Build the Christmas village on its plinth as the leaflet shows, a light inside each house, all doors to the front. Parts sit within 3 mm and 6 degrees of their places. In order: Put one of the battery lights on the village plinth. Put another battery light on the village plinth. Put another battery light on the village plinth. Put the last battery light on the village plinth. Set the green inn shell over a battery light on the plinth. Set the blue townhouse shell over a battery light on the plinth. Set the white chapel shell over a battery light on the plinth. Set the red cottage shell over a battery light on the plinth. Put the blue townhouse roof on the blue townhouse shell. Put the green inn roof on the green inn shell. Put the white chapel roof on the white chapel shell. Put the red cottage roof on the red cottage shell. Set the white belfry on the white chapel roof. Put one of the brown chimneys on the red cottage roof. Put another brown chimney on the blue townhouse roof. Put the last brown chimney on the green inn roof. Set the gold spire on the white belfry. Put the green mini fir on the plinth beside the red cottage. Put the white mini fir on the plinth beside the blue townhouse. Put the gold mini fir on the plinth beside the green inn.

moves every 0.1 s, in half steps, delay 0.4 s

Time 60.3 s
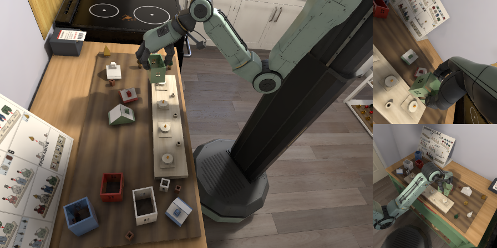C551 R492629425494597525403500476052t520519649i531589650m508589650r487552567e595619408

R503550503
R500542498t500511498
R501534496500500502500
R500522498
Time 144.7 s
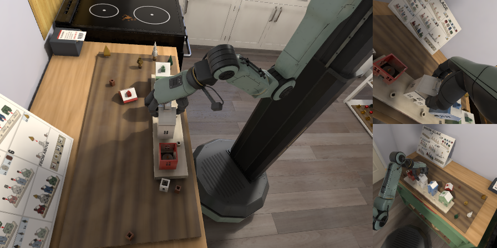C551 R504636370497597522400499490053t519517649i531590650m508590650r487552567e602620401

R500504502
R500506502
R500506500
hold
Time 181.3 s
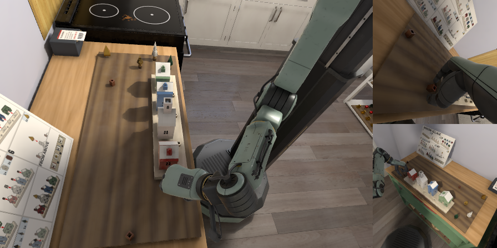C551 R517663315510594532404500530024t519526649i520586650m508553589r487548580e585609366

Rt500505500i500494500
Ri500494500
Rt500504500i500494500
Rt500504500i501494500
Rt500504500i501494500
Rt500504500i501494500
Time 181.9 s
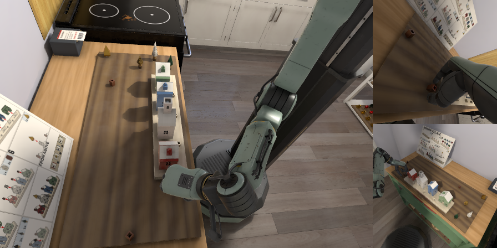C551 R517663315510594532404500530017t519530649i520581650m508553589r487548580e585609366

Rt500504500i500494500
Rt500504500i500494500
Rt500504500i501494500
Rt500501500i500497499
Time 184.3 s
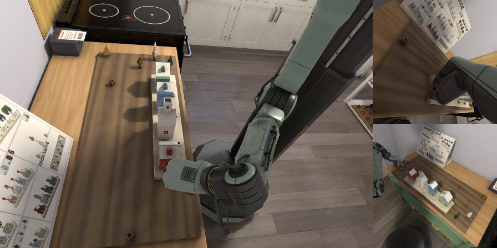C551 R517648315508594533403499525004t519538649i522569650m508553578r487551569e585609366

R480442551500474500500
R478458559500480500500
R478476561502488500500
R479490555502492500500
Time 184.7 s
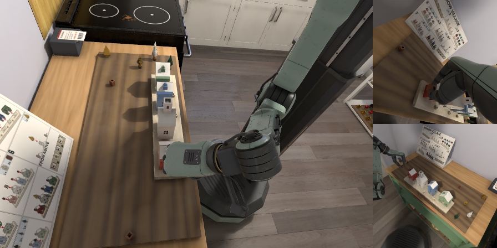C551 R514633320501594534400500504004t519538649i522569650m508553578r487551569e586611370

R485504540500494500500
R493518521
R498522508
R500516500
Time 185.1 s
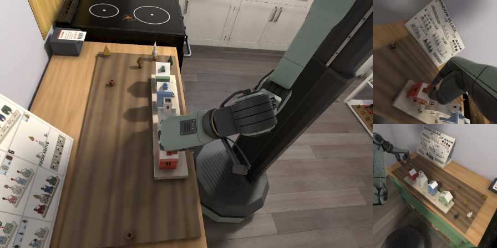C551 R509627332497594534400500492004t519538649i522569650m508553578r487551569e587614378

R500510498
hold
hold
hold
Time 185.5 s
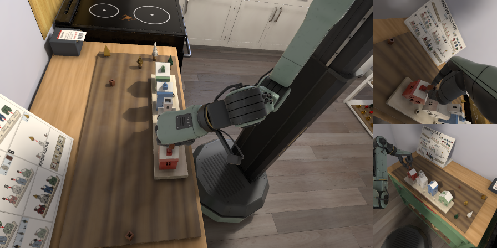C551 R508630335497594534400500491004t519538649i522569650m508553578r487551569e588615381

hold
R498500500
hold
R498500500500502500500
hold
R498500500500502500500t502507498
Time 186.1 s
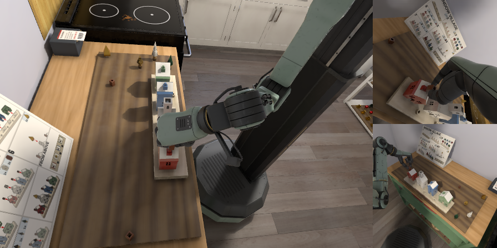C551 R508631335497594534400500491004t519538649i522569650m508553578r487551569e589615381

hold
R498500498500502500500
R498502498
R498502498500502498500
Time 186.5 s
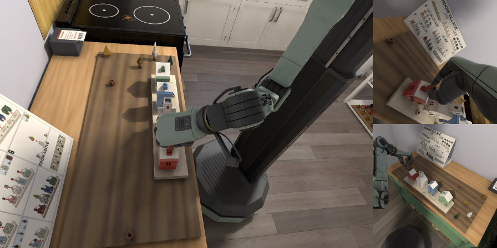C551 R508631335497594534400500493004t519538648i522569650m508553578r487551569e588615381

hold
R500498500
hold
hold
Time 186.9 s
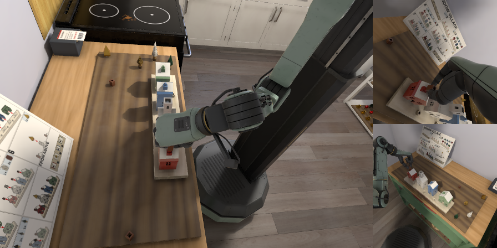C551 R507631335498594534400500494004t520538648i522569650m508553578r487551569e587615380

hold
hold
R500502500
R500502502
hold
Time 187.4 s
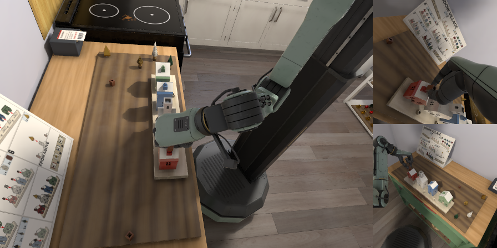C551 R507631335498594534400500494004t520538648i522569650m508553578r487551569e587615380

R500500502500498500500
hold
hold
R498502500
R498502500500498500500
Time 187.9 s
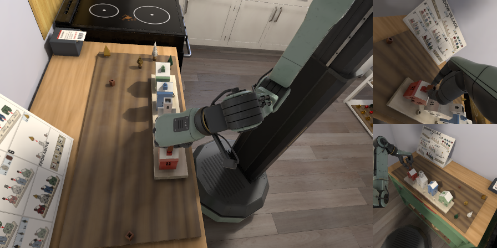C551 R507631335498594534400500494004t520538648i522569650m508553578r487551569e588615380

R500500500
hold
hold
R502500502500498500500
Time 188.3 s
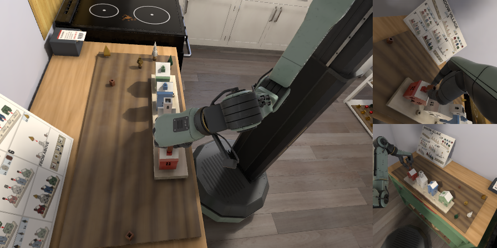C551 R507632335498594534400500493004t520538648i522569650m508553578r487551569e588615380

hold
R500502500
R500502500
R500502502500498500500
hold
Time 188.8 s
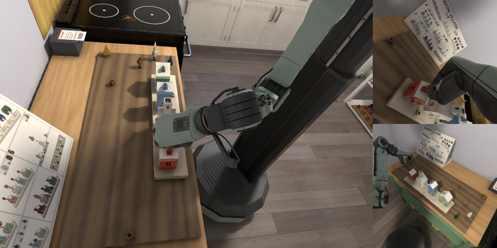C551 R507632335498594534400500492004t520538648i522569650m508553578r487551569e588615381

R500502500
hold
R500504500
R500504500
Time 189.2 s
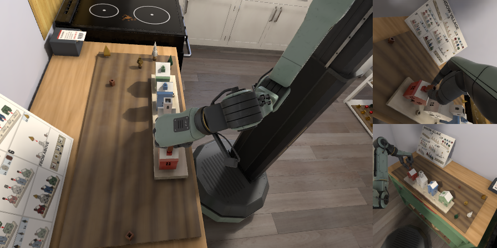C551 R507632335497594534400500491004t520538648i522569650m508553578r487551569e588615381

R500504500
R500504500
R500504500
hold
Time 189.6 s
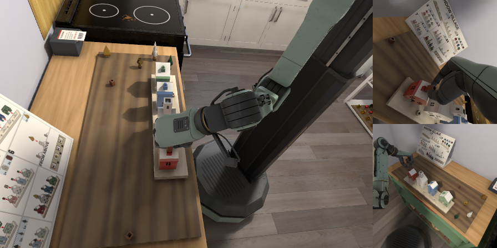C551 R507633335497594534400500491004t520538648i522569650m508553578r487551569e588615382

R500502500
R500504498
R500504500
R500502500
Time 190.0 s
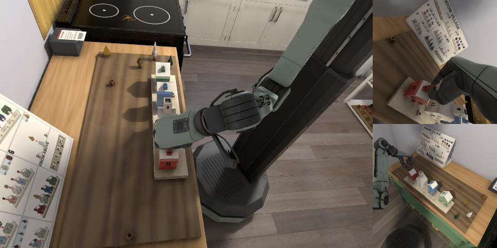C551 R507634335497594534400500491004t520538648i522569650m508553578r487551569e589615382

R500502500
R500502500
R500502500
R500502500
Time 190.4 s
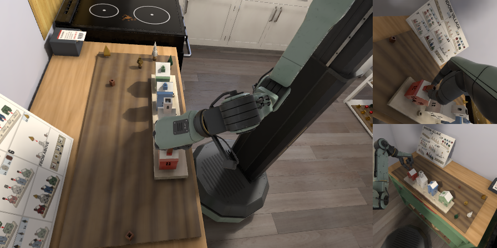C551 R507634335497594534400500491004t520538648i522569650m508553578r487551569e589615382

R500504500
R498504500
R500500500
hold
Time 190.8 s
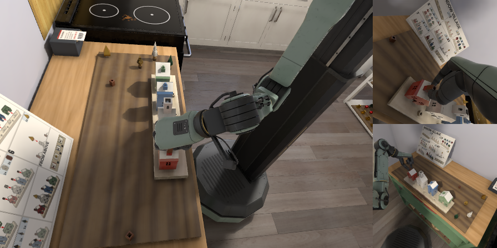C551 R507635335497594534400500491004t520538648i522569650m508553578r487551569e589616382

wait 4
Rt501505499i501495499
Rt500502500i500498500
Rt500499500i500501500
hold
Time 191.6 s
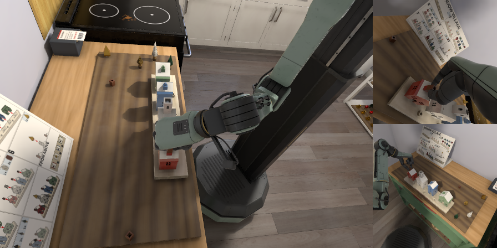C551 R507635335497594534400500491005t520537648i522569651m508553578r487551569e589616382

Rt500499500
Rt500499500i500501500
Rt500497500i499503500
Rt500493500i498509499m500500502r500499503
Rt500491500i498513499m500498505r500499506
Rm500500504r500498507
Rm500500503r500499506
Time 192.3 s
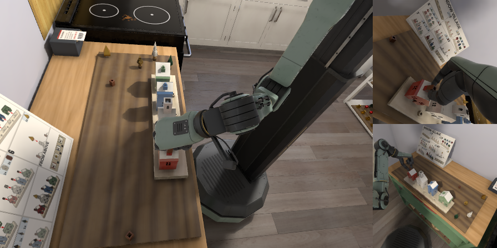C551 R507635335497594534400500491008t520535649i521571651m508553578r487551569e589616382

Rt500500501m500500503r500499504
R500498500t500501500m500500503r500500503
R500494500t500502500m500500503
R500488500m500500503
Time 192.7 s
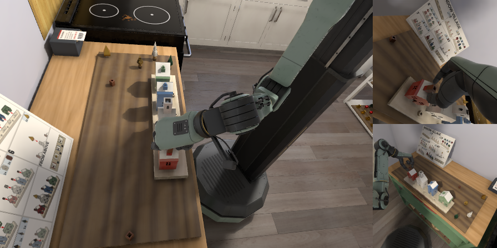C551 R507635335497594534400500491022t519527649i520583650m508553583r487548577e589616382

R500480500m500500503
R498472498m500500503
R499466496502498500500
R498464489502496500500
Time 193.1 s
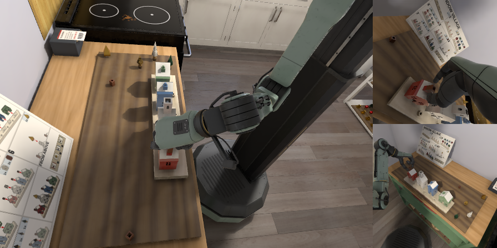C551 R507634335497594534400500491021t520528649i520584650m508552586r487548579e589615382

R494474472502490500500
R487490456502482500500
R481508448502474500500
R478516444502472502500
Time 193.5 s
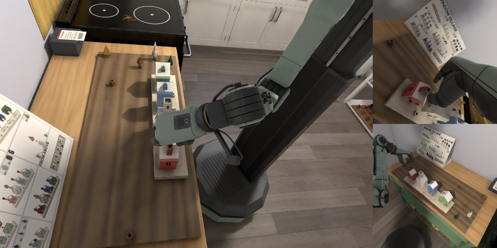C551 R507626334496594534401500489021t520528649i520584650m508552589r487548579e586614379

R477518439502470502500
R476514435502468502500
R474516435500468502500
R476518433500468502500
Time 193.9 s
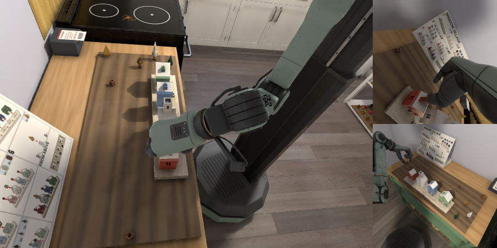C551 R503627323490593535404500472021t519528649i520584650m508552589r487548579e584612375

R476520433502468502500
R474520433502466502500
R472520432500466502500
R472522434500468502500
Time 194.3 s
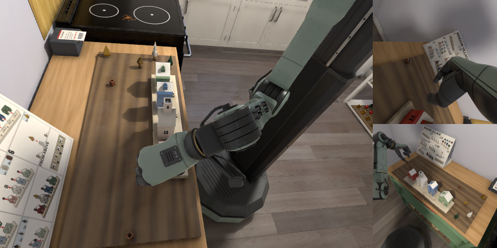C551 R497630308480592533413500450021t519528649i520584650m508552589r487548579e581610370

R474528435499468504500
R473536437499468504500
R479552450500474502500
R485566466498482500500
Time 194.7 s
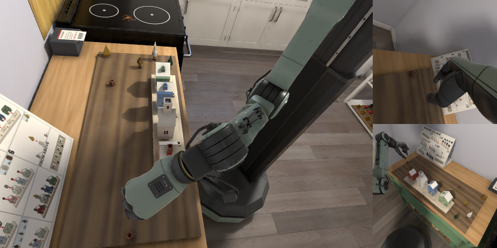C551 R491635293472591530428501430021t520528649i520584650m508552589r487548579e576606364

R490568481
R495562493498496502500
R500556500
R501550504
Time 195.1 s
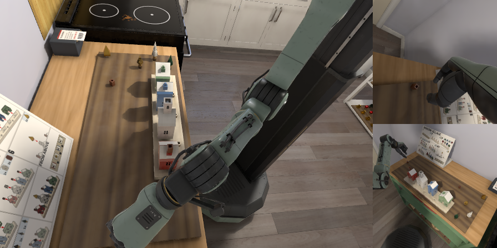C551 R486646281466591525443501418021t520528649i520584650m508552589r487548579e573603361

R502540502
R502530500
R502520498
R500512498
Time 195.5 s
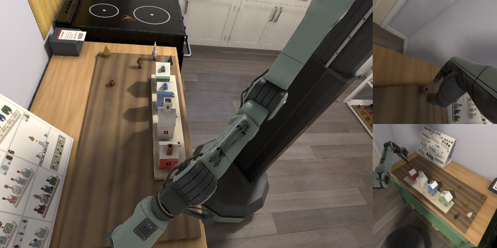C551 R485658280465590524444500417021t520528649i520584650m508552589r487548579e573603361

hold
hold
hold
R503498505t500504500i500498500
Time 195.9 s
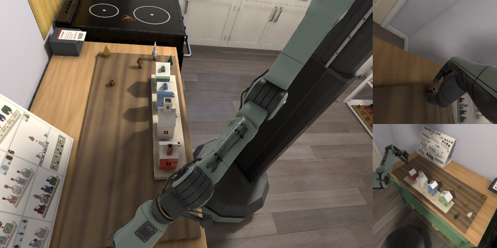C551 R486663280465591524444500417021t520528649i520584650m508552589r487548579e573603361

R505498505t500505500i500496500
R503498503498500500500t500505500
R500498500t500505500i501496500
Rt500504500i501496500
Rt500504500i501496500
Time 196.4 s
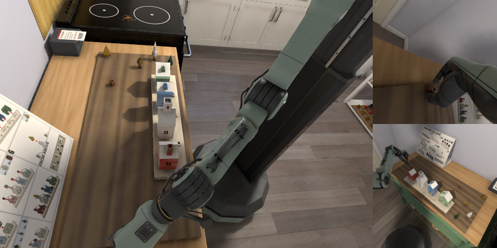C551 R486663281465591523444500417018t520530649i520583650m508552589r487548579e573603362

Rt500504500i500496500
Rt500504500i500496500
Rt500504500i500496500
Rt499505500i500496500
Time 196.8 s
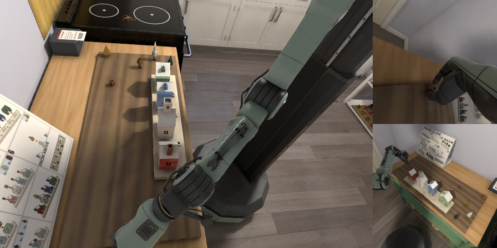C551 R486663281465591523444499417010t520536649i521578650m508552589r487548579e573604362

Rt499502500i500496500
Rt500503499i500498499
Rt501506498i501495498m500500497r500500497
Rm500500496r500500496
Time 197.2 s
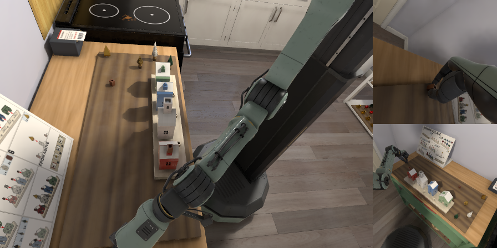C551 R486663281465591523444499417004t520540649i521574650m508552589r487548579e573604362

Rt501507498i501494499
Rm500500496r500500497
Rm500500496r500500497
R502494500m500500496r500500497
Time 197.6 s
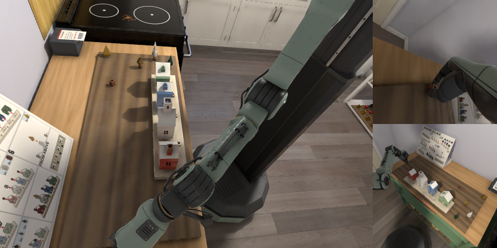C551 R486663281465591523444499417002t519542649i521573650m508552588r487549578e573604362

R502488500m500500496r500501497
R502476502
R500466502m500501497r500501498
R500454502
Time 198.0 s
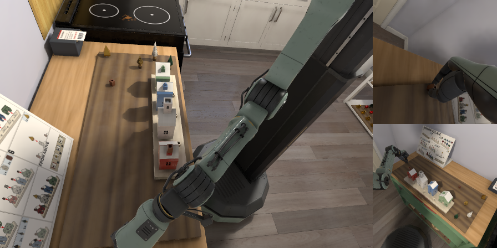C551 R486663281465591523444499417002t520542649i521573650m508553583r487549574e573604362

R499446504502502500500r500501498
R498438516500506500500
R499434533500510500500
R497442557500518502500
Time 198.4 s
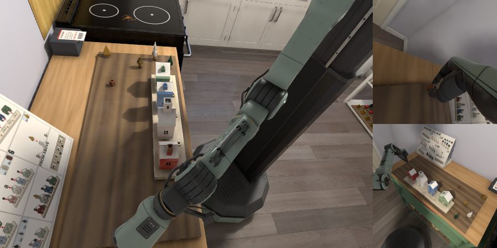C551 R486657281465591522444499417002t520542649i521573650m508553579r487550571e574604362

R493452576499524504500
R492460588502526502500
R491466592502528502500
R491470592501530504500
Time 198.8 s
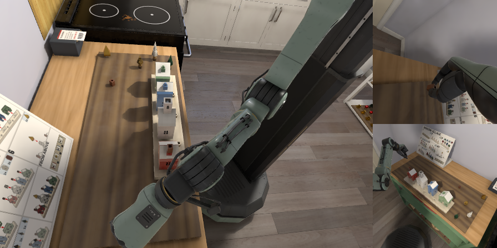C551 R486643286466591524440498420002t520542649i521573650m508554578r487551569e575606365

R493470595501530504500
R493468595500530502500
R491470594500530502500
R493470595501530504500
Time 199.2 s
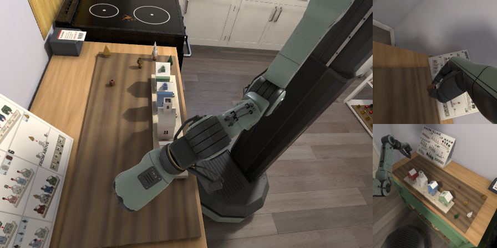C551 R485634306469590529425495434002t520542649i521573650m508554578r487551569e578610373

R495470595501530504500
R493470595502530502500
R492470597502528502500
R490468596501528504500
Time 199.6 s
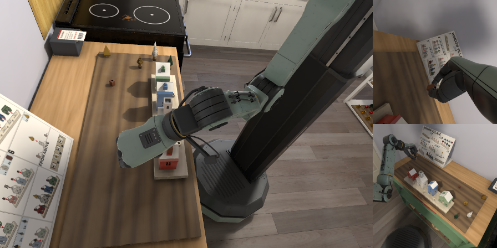C551 R483627327473590534413492452002t520542649i521573650m508554578r487551569e580613379

R491470594501528504500
R501474595502526502500
R511476597502524502500
R525480596502518502500
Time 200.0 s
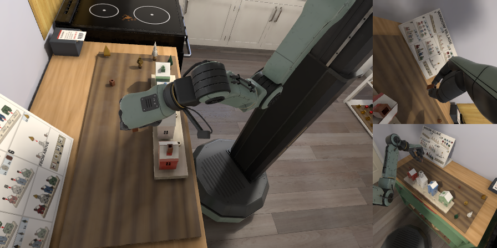C551 R482620348479590539405490471002t520542649i521573650m508554578r487551569e581614384

R538486593502514500500
R548496587502510500500t502506499i501493498
R552504577
R552508567
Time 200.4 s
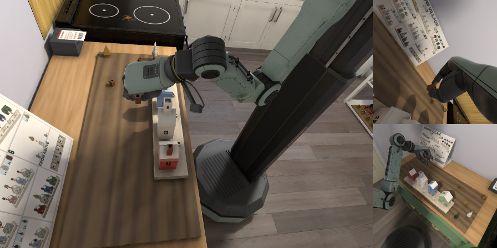C551 R483614369484590541401487489002t520542649i521573650m508554578r487551569e583616390

R546508558
R539514546
R529522533
R516528520
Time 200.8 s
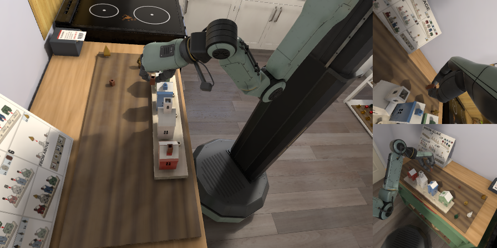C551 R494614387485589542401486494002t521542649i521573650m508554578r487551569e595619399

R506530508
R500524500
R498516500
hold
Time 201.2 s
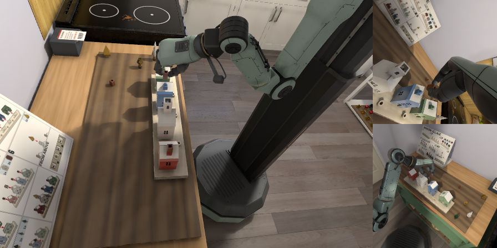C551 R502618396485589543401487494002t521542649i521572650m508554578r487551569e605620404

hold
hold
hold
R500500498
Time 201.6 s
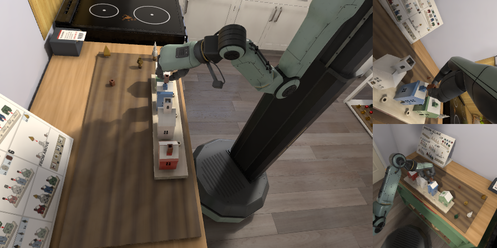C551 R502622397486589543401487494002t521542649i521572650m508554578r487551569e607620405

hold
R500500498498498500500
hold
R498502500
R498502500500498498500
hold
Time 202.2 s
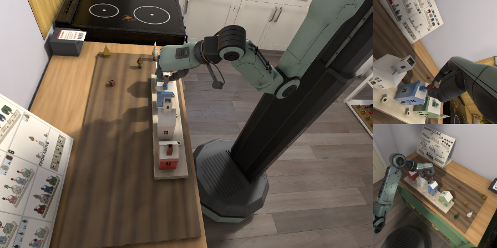C551 R502622396486589543401487494002t521542649i521572650m508554578r487551569e607620405

R500500500500498500500
R500500502
R500500502500498500500
Rt500506498
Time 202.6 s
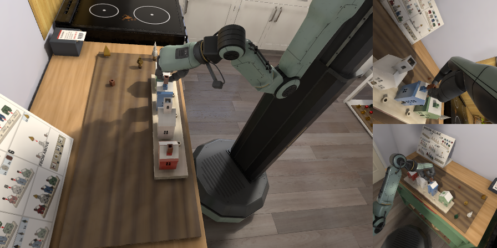C551 R502623396486590542401488493002t521542649i521572650m508554578r487551569e607620404

hold
R498500500500498500500
hold
R500500500498498498500
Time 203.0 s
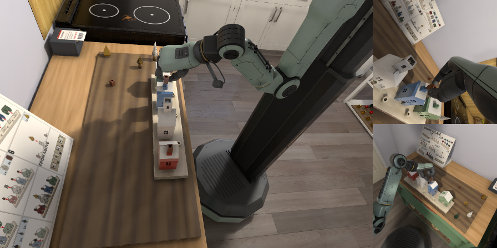C551 R502623397485590542401488491002t521542649i521572650m508554578r487551569e607620405

hold
R500498500500498500500
R500500500
R500502500500498500500
